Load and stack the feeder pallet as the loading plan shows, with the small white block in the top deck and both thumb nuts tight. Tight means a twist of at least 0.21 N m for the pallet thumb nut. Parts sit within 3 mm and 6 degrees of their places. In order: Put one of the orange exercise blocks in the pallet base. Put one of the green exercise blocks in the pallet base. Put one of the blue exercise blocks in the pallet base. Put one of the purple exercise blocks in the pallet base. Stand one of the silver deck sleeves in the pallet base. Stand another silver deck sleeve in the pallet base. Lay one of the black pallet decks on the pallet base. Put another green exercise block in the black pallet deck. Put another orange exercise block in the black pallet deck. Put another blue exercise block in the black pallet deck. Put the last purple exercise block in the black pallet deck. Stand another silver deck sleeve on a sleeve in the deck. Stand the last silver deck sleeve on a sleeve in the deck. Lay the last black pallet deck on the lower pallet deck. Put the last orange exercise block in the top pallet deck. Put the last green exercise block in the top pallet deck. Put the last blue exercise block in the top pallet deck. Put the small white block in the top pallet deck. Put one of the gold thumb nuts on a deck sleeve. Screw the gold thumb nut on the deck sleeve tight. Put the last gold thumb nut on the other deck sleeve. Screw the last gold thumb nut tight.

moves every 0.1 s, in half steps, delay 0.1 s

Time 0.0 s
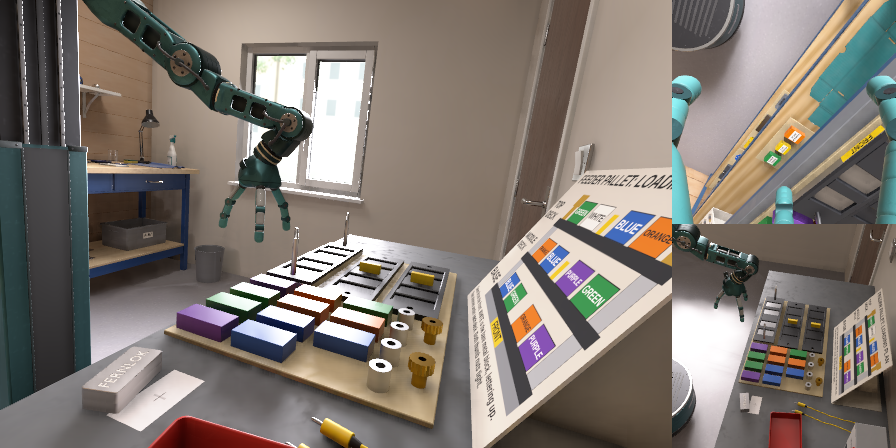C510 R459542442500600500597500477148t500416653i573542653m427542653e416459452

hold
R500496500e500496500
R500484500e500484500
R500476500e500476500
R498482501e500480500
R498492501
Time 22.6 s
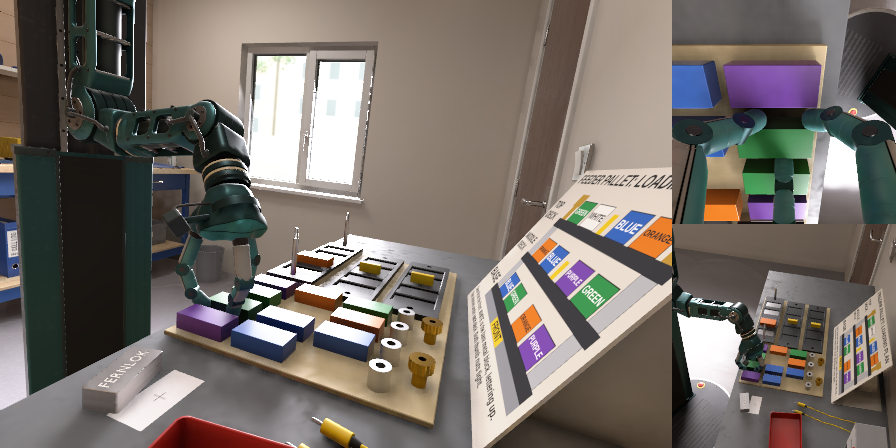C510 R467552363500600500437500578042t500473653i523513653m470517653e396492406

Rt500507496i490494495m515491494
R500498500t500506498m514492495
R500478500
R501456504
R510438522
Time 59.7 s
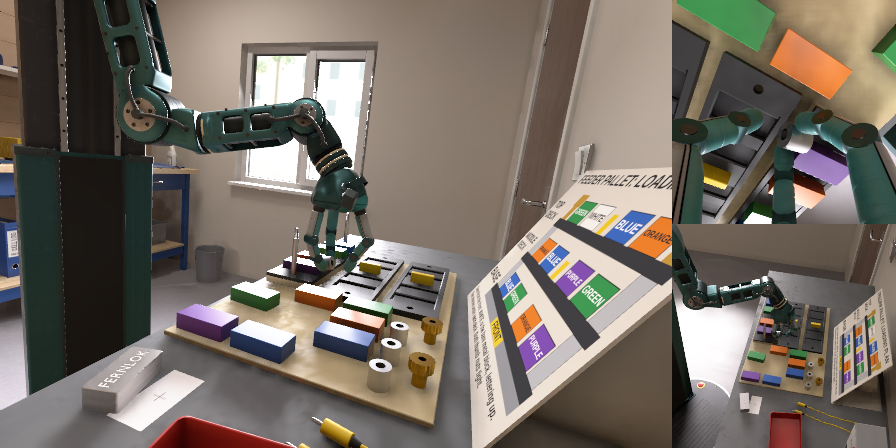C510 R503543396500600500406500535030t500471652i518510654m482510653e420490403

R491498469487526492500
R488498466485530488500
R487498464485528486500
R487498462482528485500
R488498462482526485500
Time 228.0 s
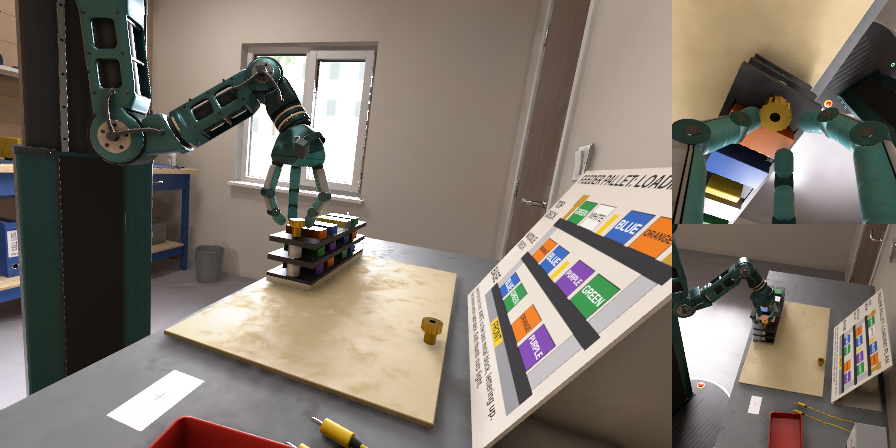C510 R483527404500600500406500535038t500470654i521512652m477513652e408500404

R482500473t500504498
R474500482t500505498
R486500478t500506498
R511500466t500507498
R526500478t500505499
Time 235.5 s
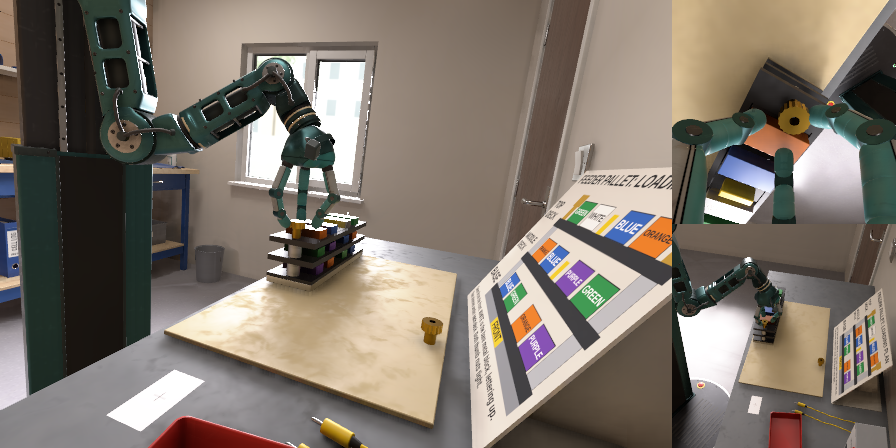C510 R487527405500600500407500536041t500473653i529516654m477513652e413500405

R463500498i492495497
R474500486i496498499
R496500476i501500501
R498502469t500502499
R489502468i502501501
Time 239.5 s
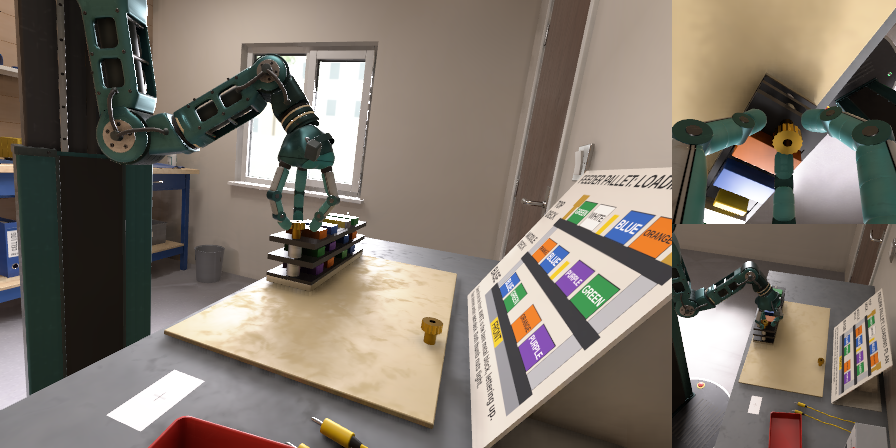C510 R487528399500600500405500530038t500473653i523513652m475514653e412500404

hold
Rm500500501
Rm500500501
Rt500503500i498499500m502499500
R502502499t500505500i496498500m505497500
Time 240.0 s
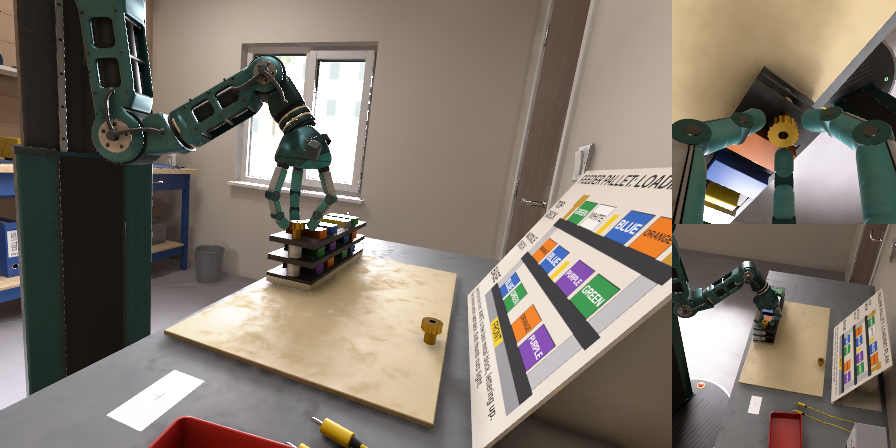C510 R486528400500600500403500526038t500473652i523513652m476514653e410500404

R500502500
R497502499t500505500i496498500m505497500
Rt500505500i496498500m505497500
R500500500t500505500i496498500m505497500
Rt500501500i496498500m501499499
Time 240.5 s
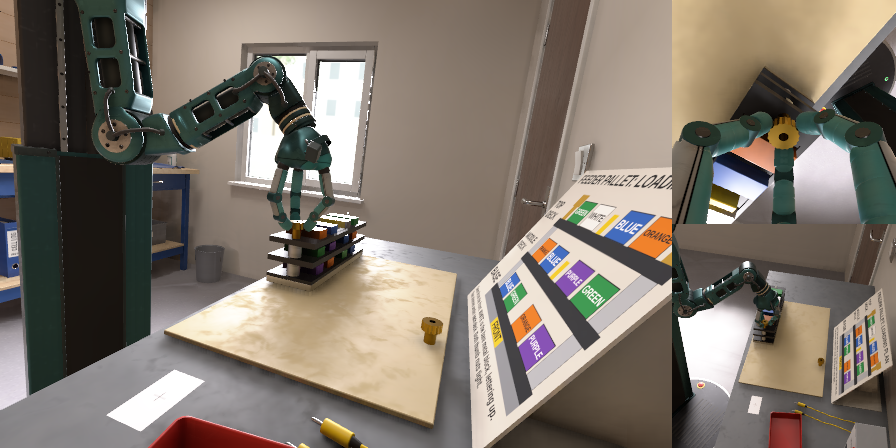C510 R486528400500600500403500526025t500479653i518510652m482510653e410500404

Rt500505498i494497498m507496497
Rt500514493i483490490m519489489
Rt500522488i474485482m528484481
R500500500500502500500t500517491i479488487m523487486
R500498500499516498500t500516492
R500498500499532498500
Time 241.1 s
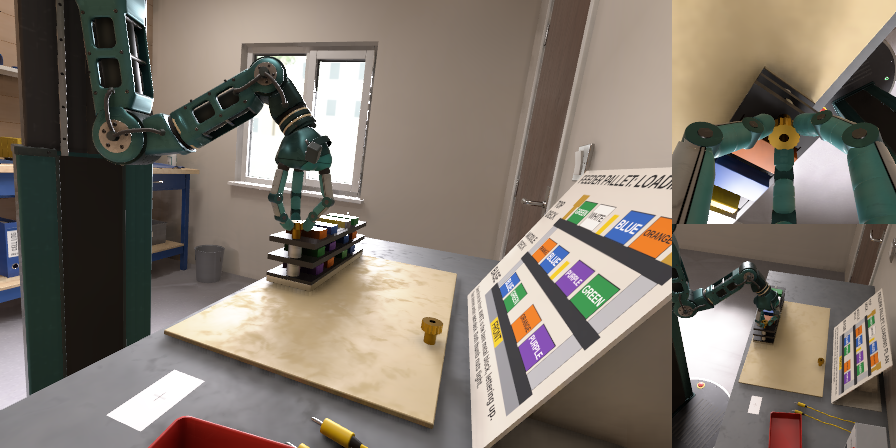C510 R486528400500600500404500528021t500482652i516509652m484509652e410500404

R500498500500540500500t500518491i477487486m525485484
R501498502500540500500t500520489i475485483m528484481
R501498502500540500500t500523487i472484480m530483478
R500498500500540500500
R502498499500530500500
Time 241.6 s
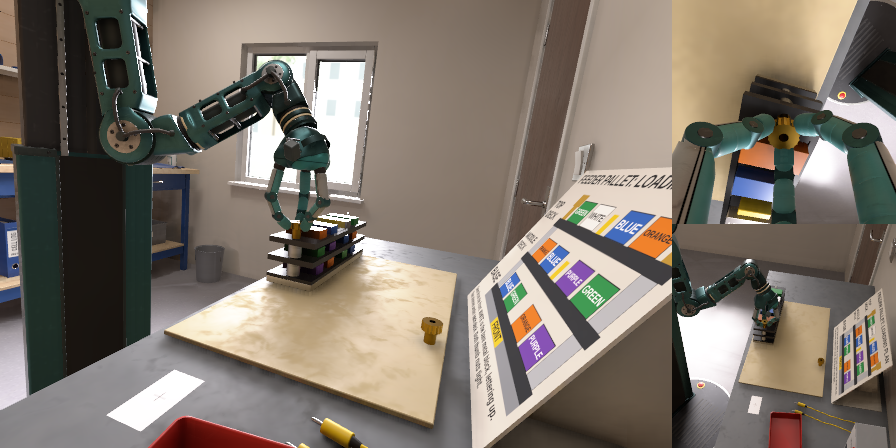C510 R486528400500600500420500560020t500482652i516509652m484509652e412500405

R503498501500520500500
R502498499500516500500
R502498499500514500500
R502498499500514500500
R502498499500516500500
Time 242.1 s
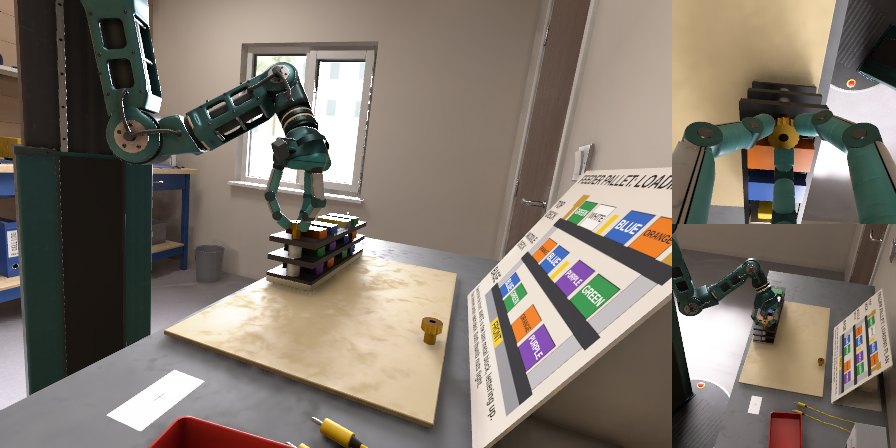C510 R485528400500600500431500572020t500482652i516509652m484509652e414499405

R502498499500516500500
R502498499500514500500
R502498499500514500500
R502498499500516500500
R502498499500516500500
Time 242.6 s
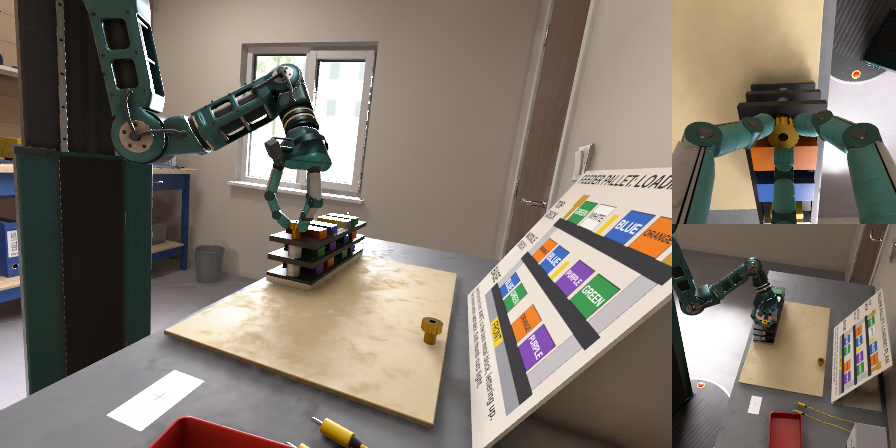C510 R485528400500600500441500581020t500481652i516509651m485509652e416499406

R501498497500516500500
R501498497500526500500m528484480
R501498497498536501500
R501498497498530501500
R501498497500520500500
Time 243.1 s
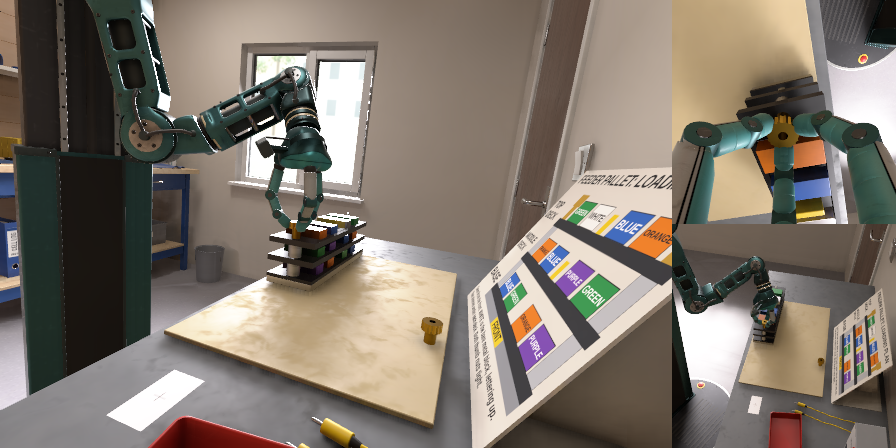C510 R486528401500600500460500591020t500481652i516509651m485509652e419498407

R501498496500516500500
R501498496500516500500
R501498496500516500500
R501498496500516500500
hold
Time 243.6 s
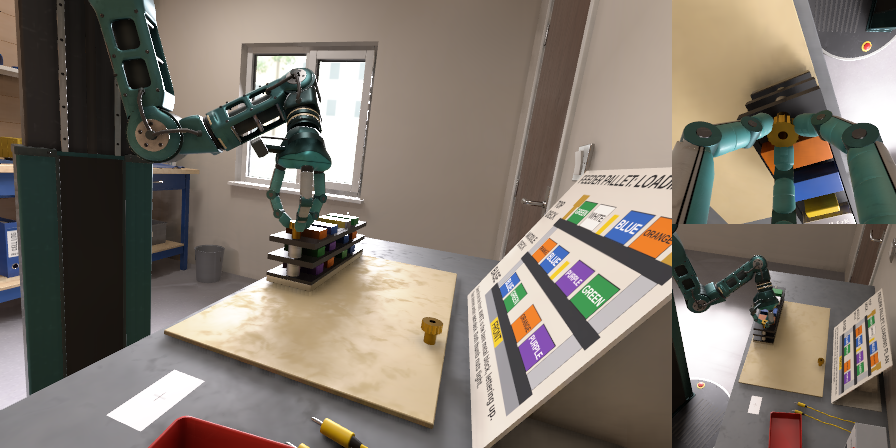C510 R486528401500600500472500596020t500481652i516509651m485509652e421498407

R499498496500506500500
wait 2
Rt500513494i485491492m515491492
R499496496t500499500i499500500m501500500
Ri501500500m499500500
Rt500498500i501500500m499501500
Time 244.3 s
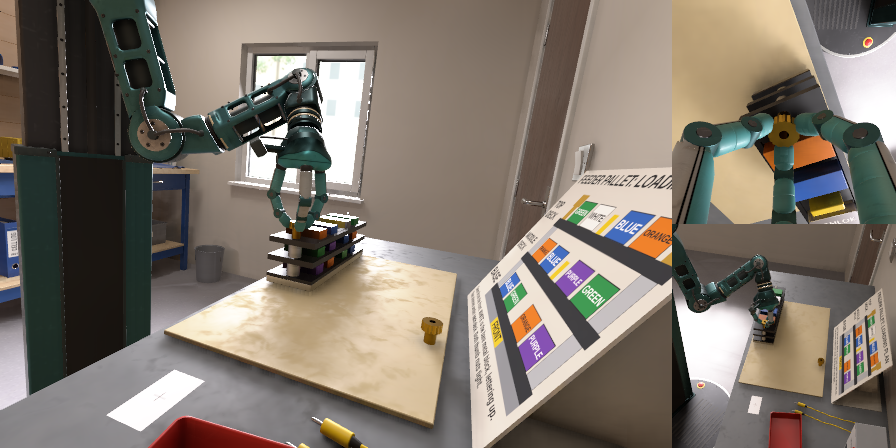C510 R486528400501600500475501597022t500480652i517510652m484509652e422498407

Rt500498500i501500499m499500499
Rt500497500i501501499m499501499
Rt500495500i505503500m494503499
Rm493504499
Rt500497500m495503500
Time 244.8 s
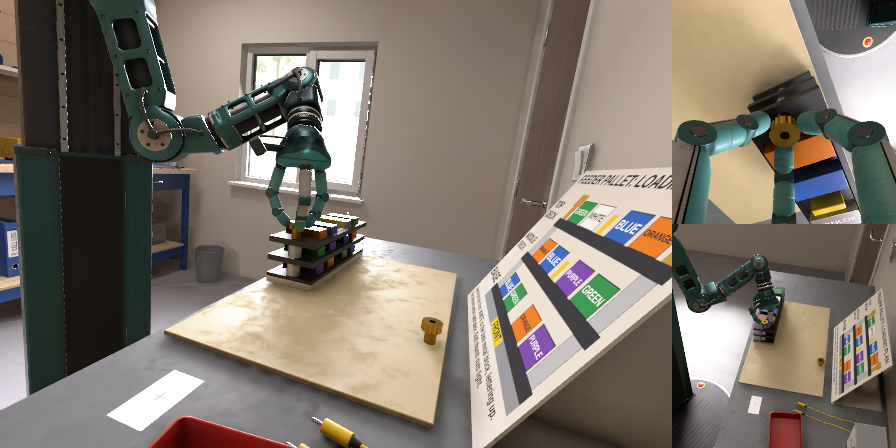C510 R486528400500600500475500597029t500476652i520511652m481511652e422498407

R501490497500498500500t500498500
R502470493500492500500m500500501
R512466481500486500500
R531478468500484500500
R550496455501480502500
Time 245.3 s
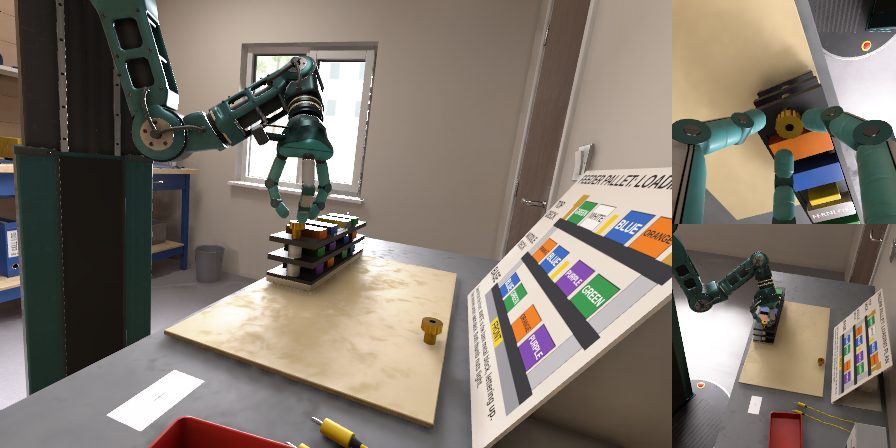C510 R487523398501600500470500595038t500473652i523514652m476514652e424497407

R565512445500478500500
R575524442500478500500
R580530440499478498500
R582534437499476498500
R582538437499474498500
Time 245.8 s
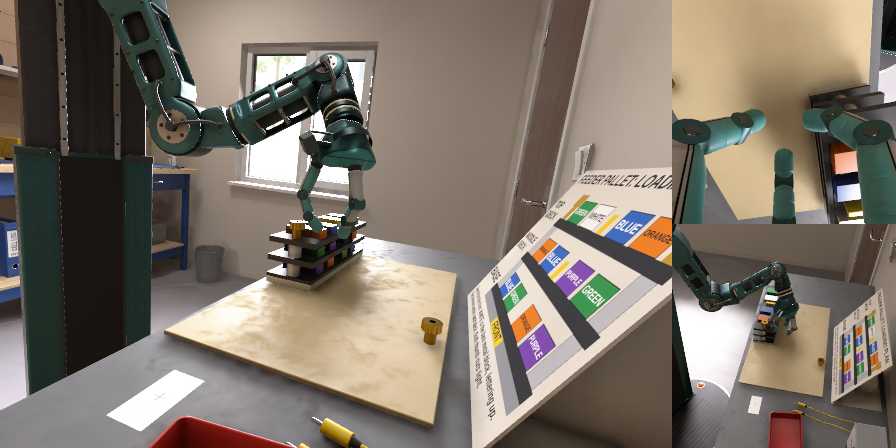C510 R505526384499600500452499588038t500473652i523514652m476514653e435493402

R582538439499476498500
R584540438499476496500
R581540441501476496500
R574538446501478497500
R562532454499482498500
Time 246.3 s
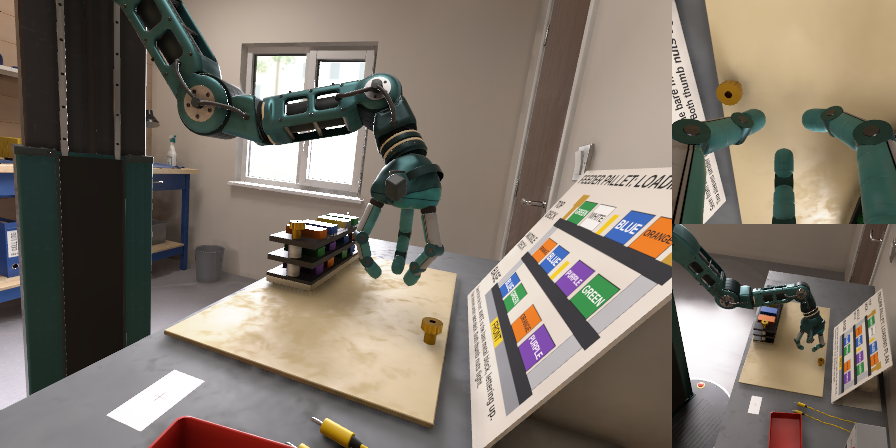C510 R527537367499600500433499574038t500473652i524514652m476514653e451483393

R551524465499484496500
R532516478499488496500
hold
R502502499
hold
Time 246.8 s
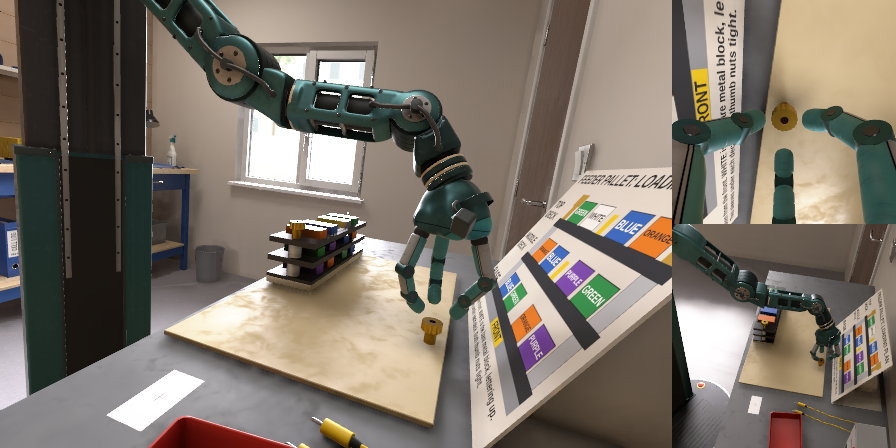C510 R538543359500600500424500565038t500473652i524514652m476514653e462472387

hold
R500514500
R500526500
R500528500
R500524500
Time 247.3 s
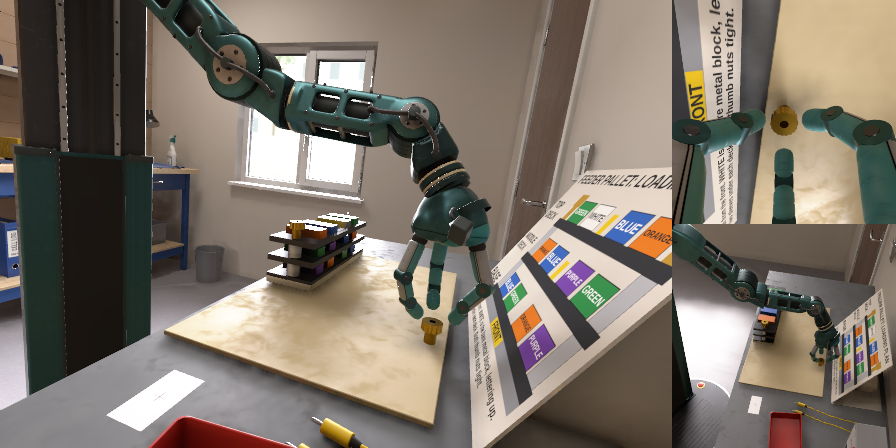C510 R538546359500600500424500565038t500473652i524514652m476514653e463471387

R500518500
R500512500
R500506500
hold
hold
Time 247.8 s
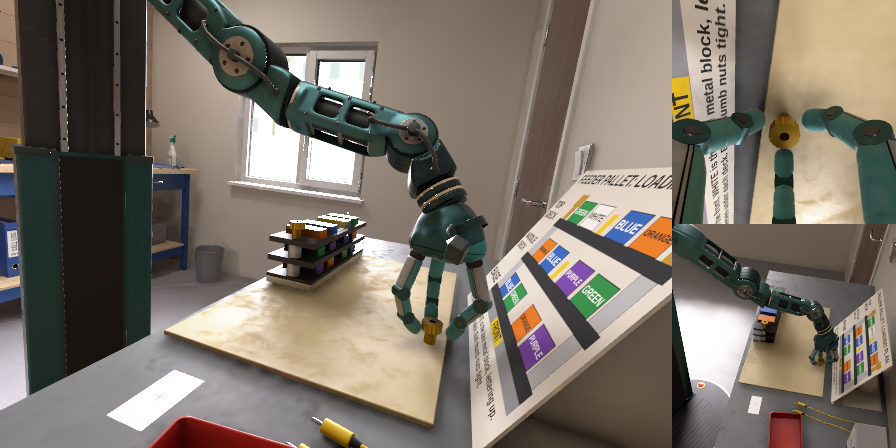C510 R538550359500600500424500565038t500473652i524514652m476514653e465469387

Rt500502500i498499500m503498500
R500502500t500508500i493496500m508496500
Rt500511500i490494500m510494500
Rt500503499i496498498m505497498
R500500500t500501500i499500500m501499500
Rt500503498i495497497m506497497
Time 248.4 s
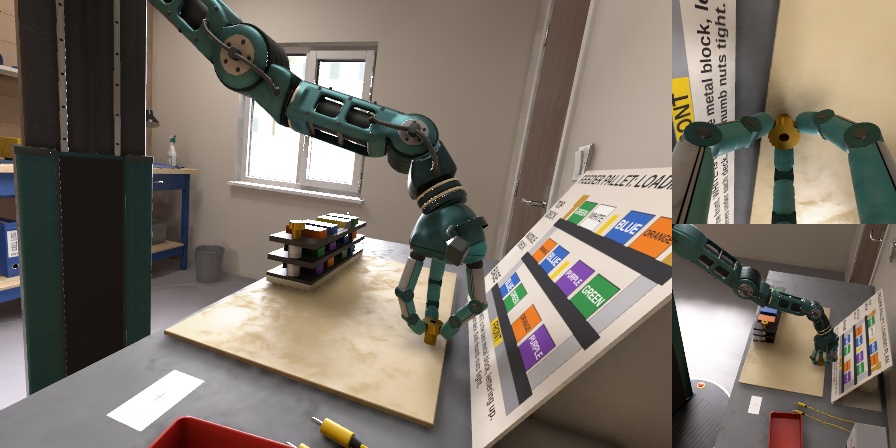C510 R538550359500600500424500565025t500479652i518511652m482510653e465469386

Rt500509497i490494496m510494496
R500496500
R500480500
R499460504
R492450531500494500500
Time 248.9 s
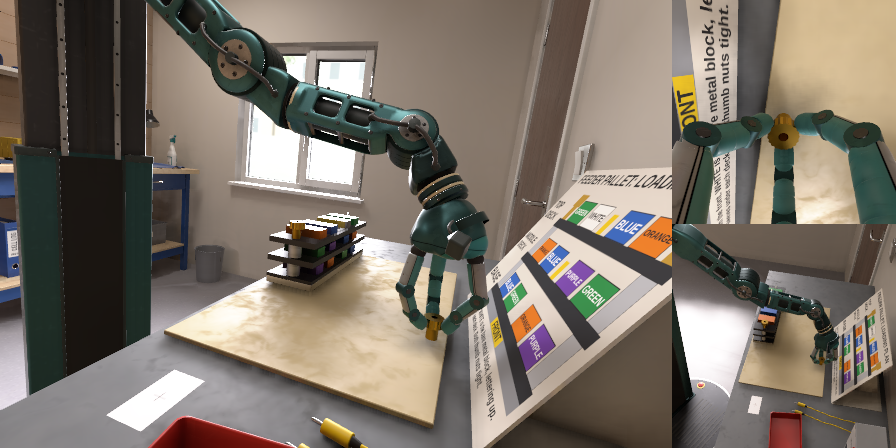C510 R538547359500600500424500565022t500480652i517510652m484509652e464470387

R484448561500488500500t500508497i491494496m510494495
R476456587501484502500t500509496i489493495m511493494
R474464600501482502500t500510495i488492494m512492493
R474474605501480502500t500511495i488492494m513492493
R474478605501480502500
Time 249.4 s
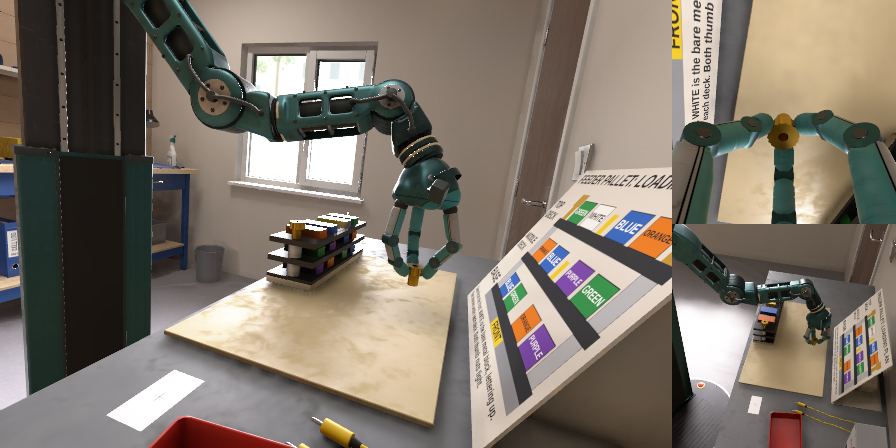C510 R533536379501600500417501555022t500481652i517510652m484509652e454482396

R472480607501480502500i488492494
R472480607500478500500i488492494
R472480607500478500500
R472478607503478501500
R474478607503478501500
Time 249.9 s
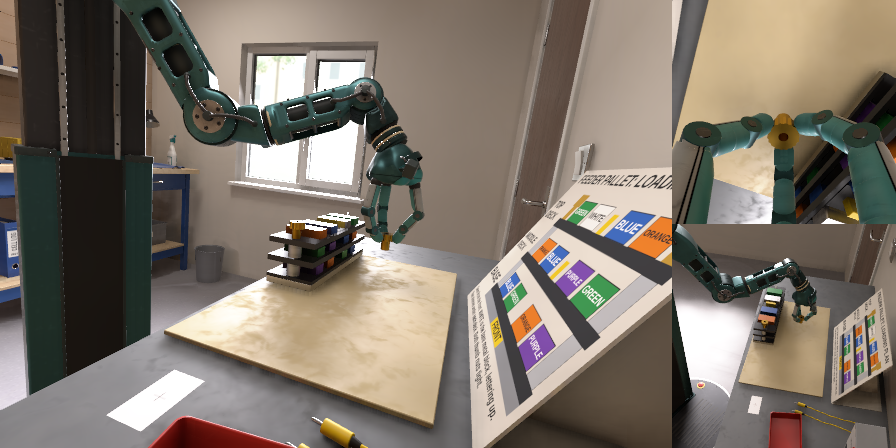C510 R525530408501600499407501538021t500481652i517510652m484509652e445488407

R474478605501478502500
R474478605501480502500i488492494m512492494
R473478603500480500500i488492494m512492494
R474480605502480499500i488491494m512492494
R474482607503480501500i488491494m512491494
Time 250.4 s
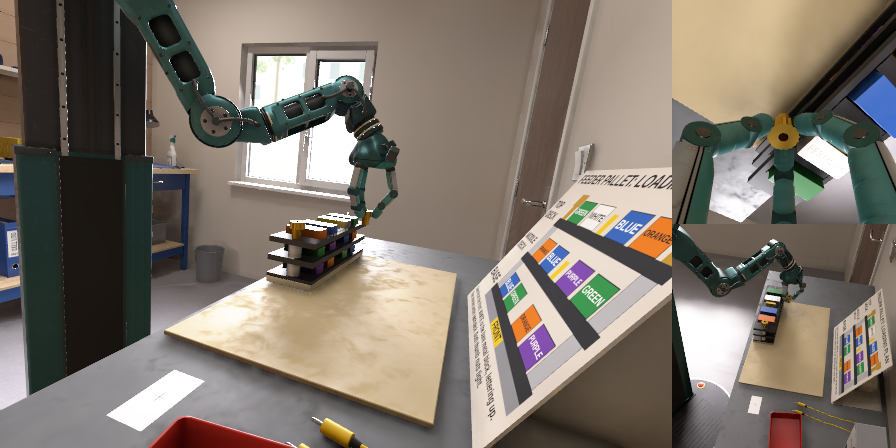C510 R518524437501600499402501518021t500481652i517510652m484509652e442489418

R472486607501482502500i488491494m512491494
R473492603500484500500i488491493m512491493
R478496582502486499500i489491493m512491493
R484498557503488501500i489491493m512491493
R493500528i489491494m512491493
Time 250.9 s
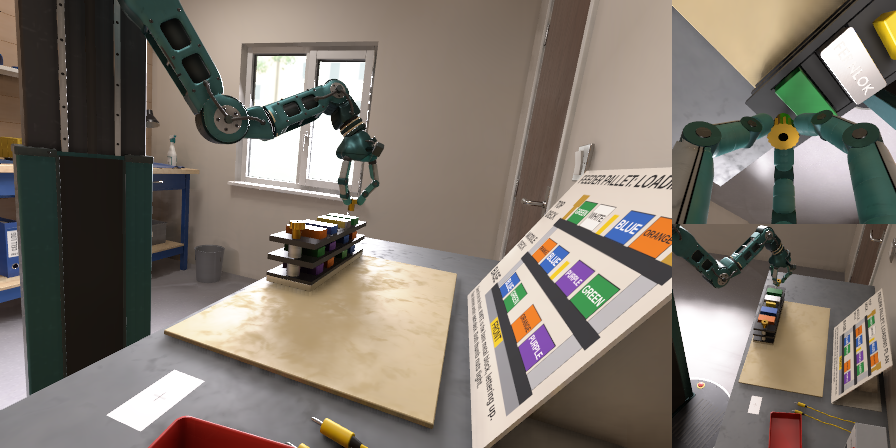C510 R511522462500600500400500503021t500481652i516509652m484509652e441486429

R498500507500498500500i489491494m512491493
Ri489491494m512491493
Ri489491494m512491493
Ri489491494m512491493
R498502501i489491494m512491493
R498506501i489491494m512491493
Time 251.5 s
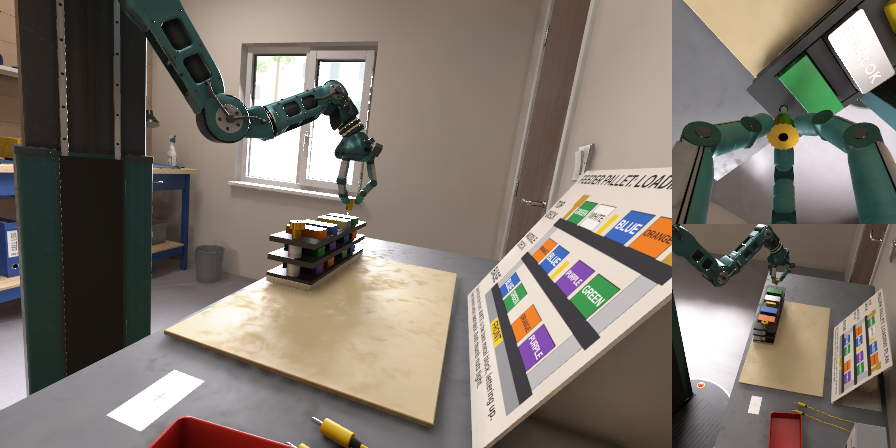C510 R510522465500600500400500501021t500481652i517510652m484509652e441486430

R498510501i489491494m512491493
R500510500i489491494m512491493
R500510500i489490494m512491493
R499510498i489490494m511491493
R497510499i489490494m511491493
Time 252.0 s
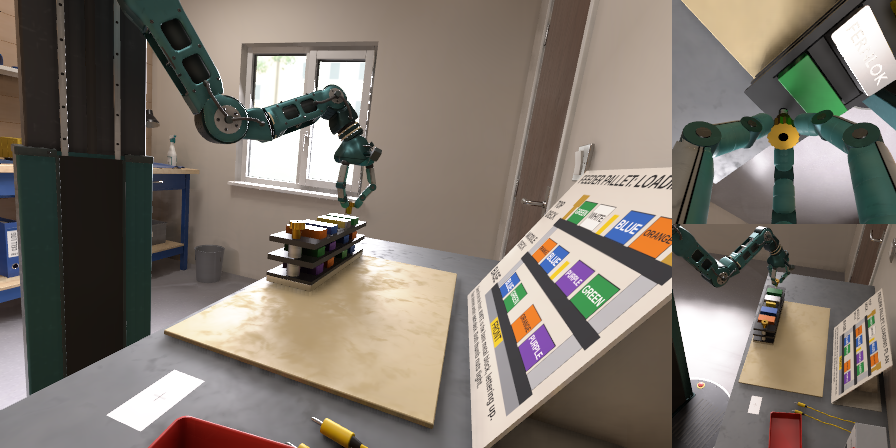C510 R510524465500600500400500501021t500481652i517510652m484509652e440486430

R500510500i489490494m511491493
R500512500i489490494m511490494
R500510500i489490494m511490494
R500506500i489490494m511490494
Ri490490494m511490493
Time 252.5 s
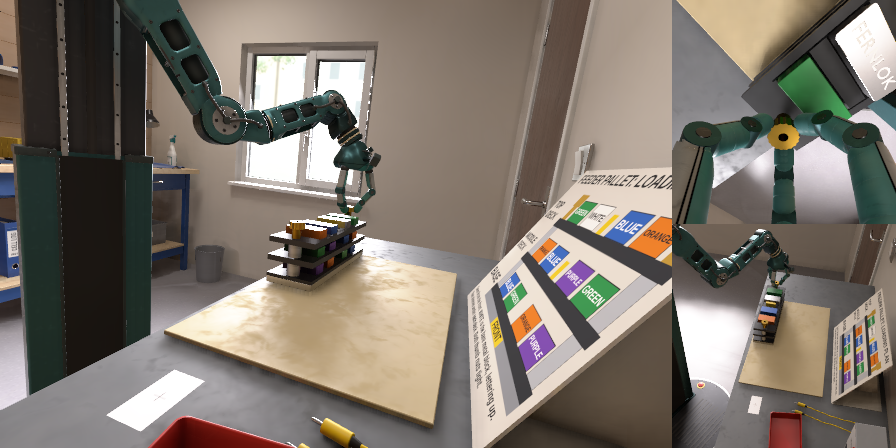C510 R510527465500600500400500501021t500481652i516510652m484509652e439487429

Ri490490494m511490493
Ri490490494m511490493
R500502500500502500500i490490494m511490494
R500502500500514500500i490490494m511490494
R500502500500532500500i490490494m511490494
R498502501500562500500i490490494m511490493
R498502501500590500500i490490494m511490493
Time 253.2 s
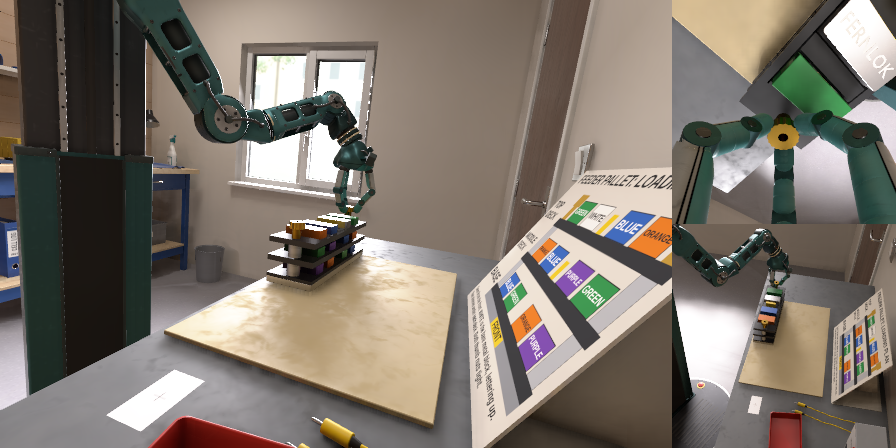C510 R510527465500600500402500519021t500481652i516509652m484509652e440486431

R500502500500602500500i490490494m511490493
R500502500500598500500i490490494m511490493
R499500498498560501500i490490494m510490494
R499500498498522501500i491490494m510490494
Ri491490495m511490494
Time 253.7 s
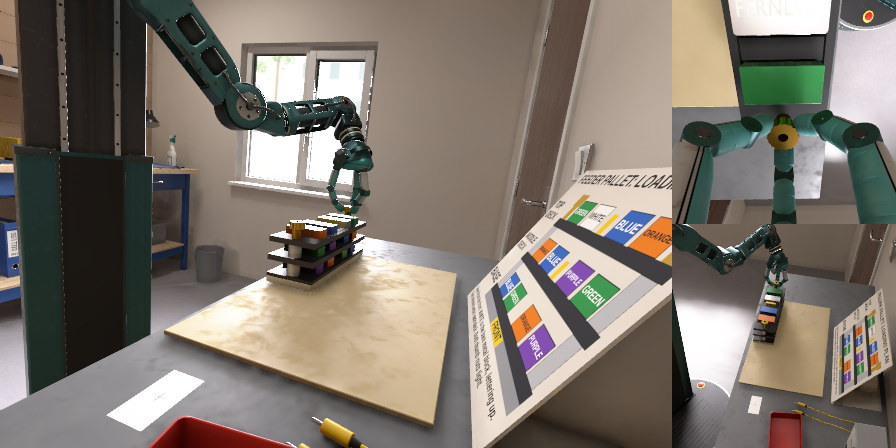C510 R510527465501600500439501579021t500481652i516509652m484509652e447478439

Rt500511495i491490495m511490494
Rt500509496i493492496m508492495
Rt500503499i498497499m503497499
Rt500499500i501500500m499500500
Rt500499500i501501500
Rt500498500i502501500m499501500
Rt500498500i502501500m498501500
Rt500494500i504503500m495503499
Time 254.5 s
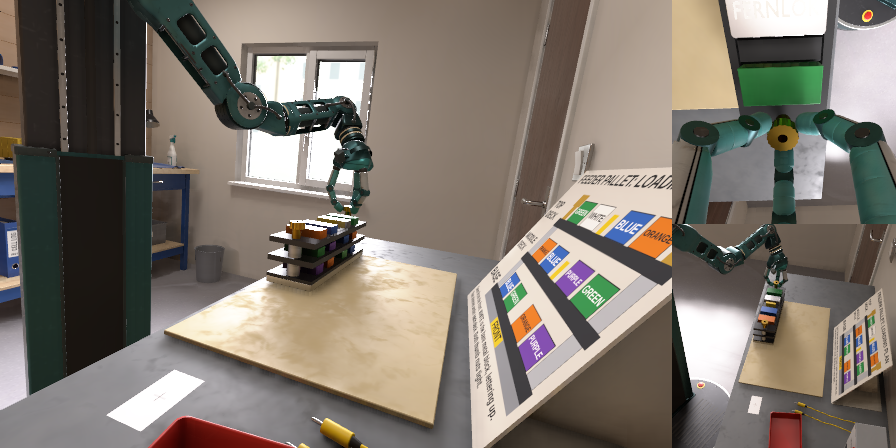C510 R510527465500600500440501580026t500478652i518511652m482511653e447478439

R500500500t500495500i504503500m494503499
Ri504502500
Rm498501500
R500500500500492500500
R500500500501454502500
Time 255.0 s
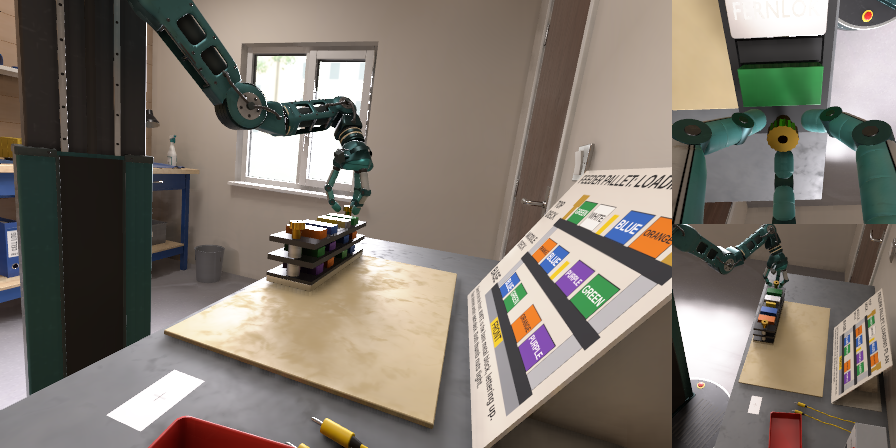C510 R510527465500600500439501579037t500473652i523513652m476514652e447478439

R498500501501416502500
R499500498502398499500
R496498501501402497500
R482498515499438498500
R469498526500478500500
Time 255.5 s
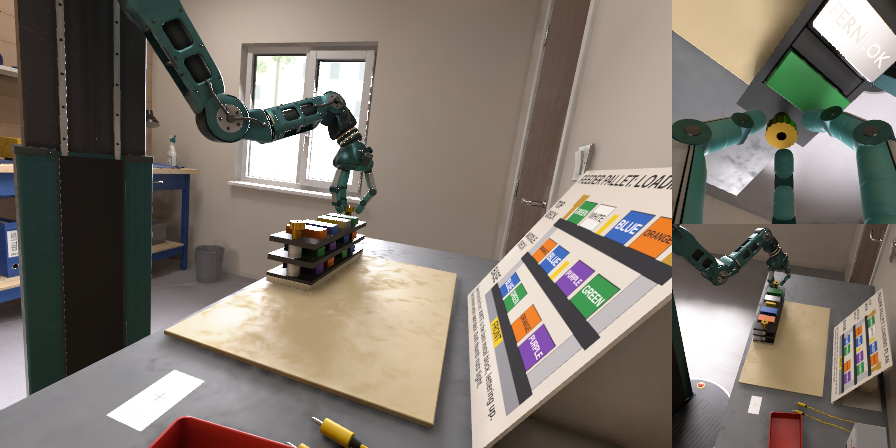C510 R509527465500600500401500516037t500473652i523513652m476514652e440486432

R482500515
R499502492
R504502475t500506499
R497502467
R485500469t500506499
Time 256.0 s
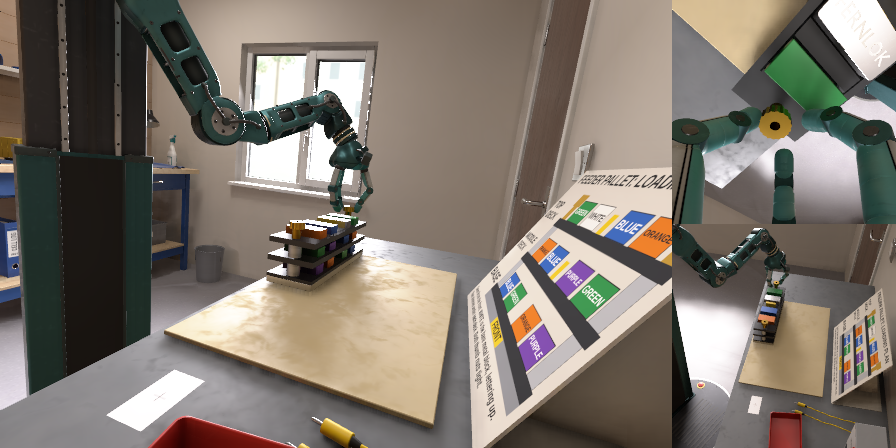C510 R507527466501600500401500511040t500470653i523513652m476514652e438487430

R480500473
R499502473t500508498
R522502473t500508497
R527500492t500503499
R522500513t500498500
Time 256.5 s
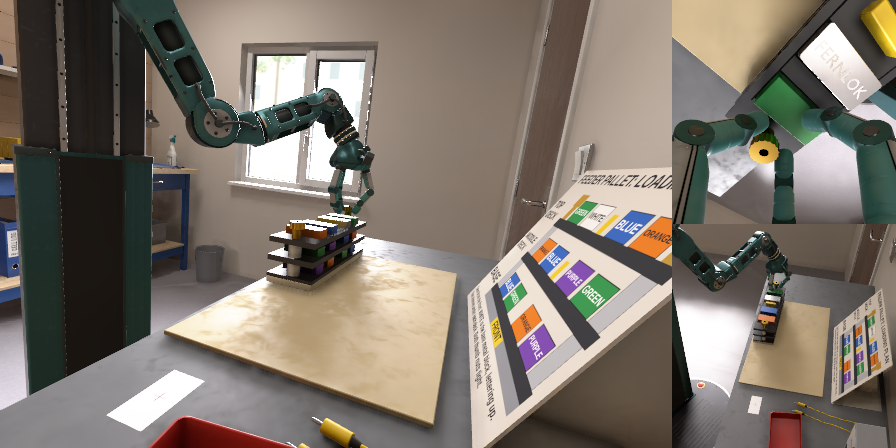C510 R508527459500600500401500511036t500476651i523513652m475514652e437489427

R524500519t500496501
R530500513m503498500
R532500501
R530500494m506497499
R520498514m507496498
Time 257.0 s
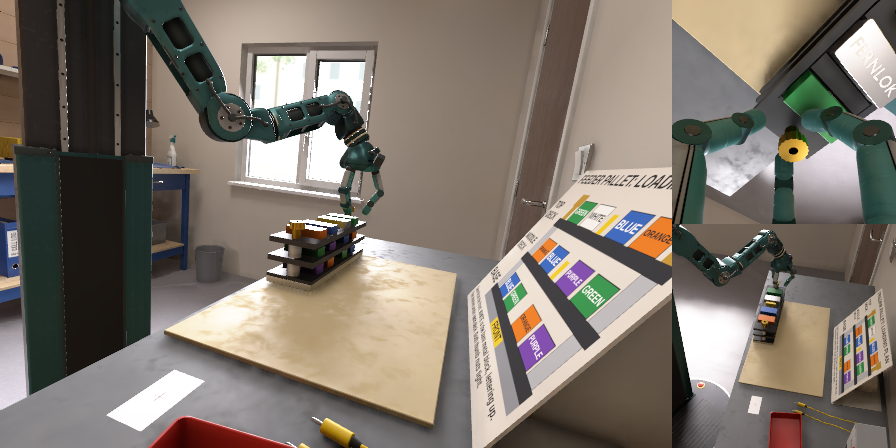C510 R514527462500600500401500511041t500473652i523513652m472516654e442485430

R508498535m508495498
R493500528m504498499
R478500510m499500500
R470500511
R471500519
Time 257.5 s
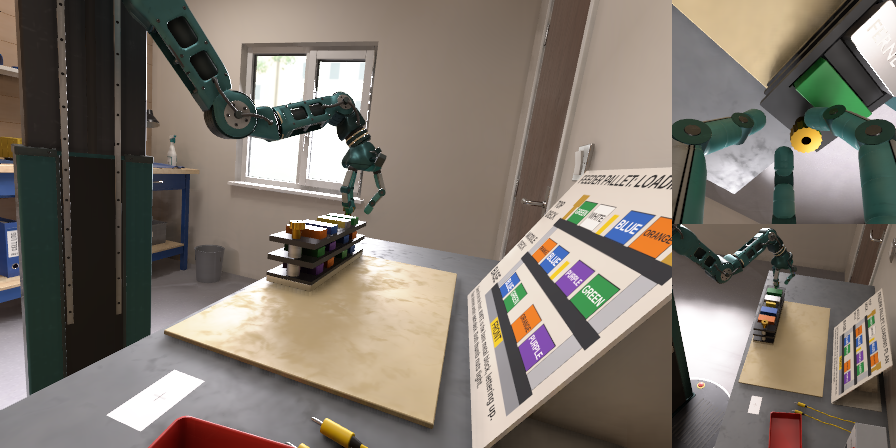C510 R514527466500600500401500511038t500473652i526515653m478513652e444483432

R480500528
R489500529i495497499
R477500512i493496499
R465500491m499500500
R479502478i496498499
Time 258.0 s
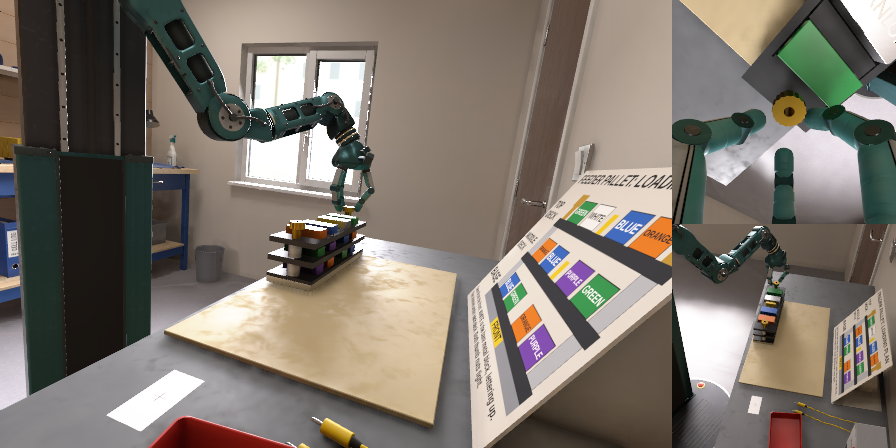C510 R508527470500600500401500511038t500473652i524514653m477513652e440485434

R500500475i501500500
R504500469
R498502465
R485502469t500505499
R481500475
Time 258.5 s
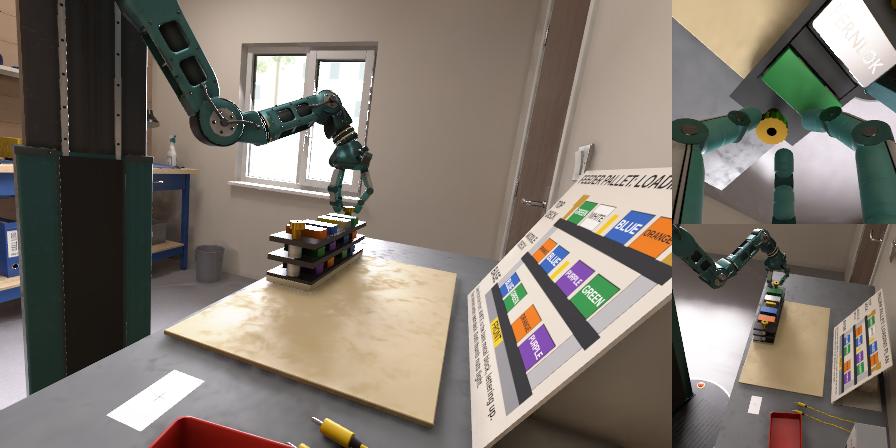C510 R507527464500600500401500511040t500469653i523513652m476514652e437488430

R501500472t500507498
R525500474t500507498
R527500492t500503499
R520500514t500499500
R524500521t500498501
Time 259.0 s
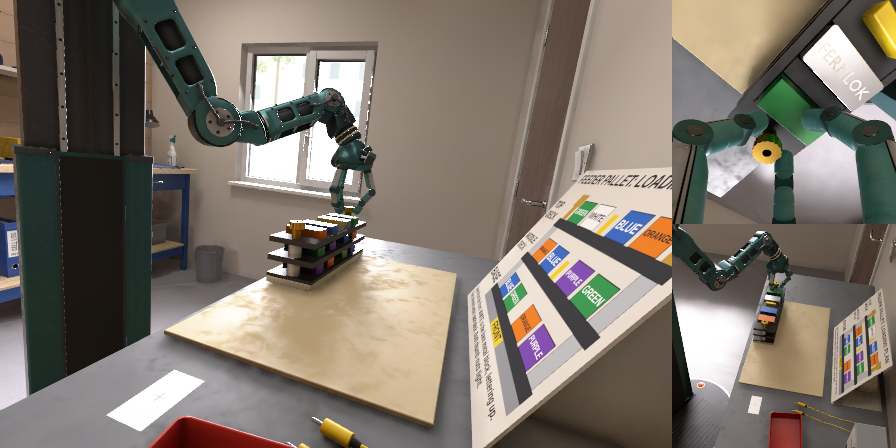C510 R509527459499600500401499511038t500475652i523513652m474515653e438488427

R531500515t500498501m503498500
R532500501
R530500494m506497499
R519500512m507496498
R508500535m507496498
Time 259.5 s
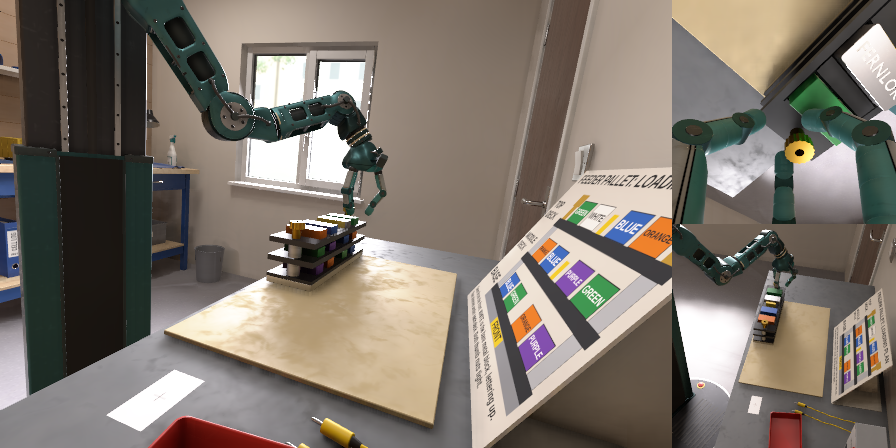C510 R516527462499600500401499512039t500473653i523513652m474515654e443485430

R491498529m503498499
R478498510m499500500
R472500510m498501500
R473500518
R480500528
